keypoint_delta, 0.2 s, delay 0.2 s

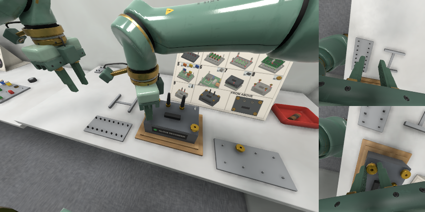R -35 253 225, 0 100 0, -25 0 97, 25. L -261 192 294, 0 100 0, 27 0 96, 32. Base. Camera 1184, 0 70 71, 100 0 0

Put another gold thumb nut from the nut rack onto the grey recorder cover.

R501507500498501505501501496 L500500500 B500500500
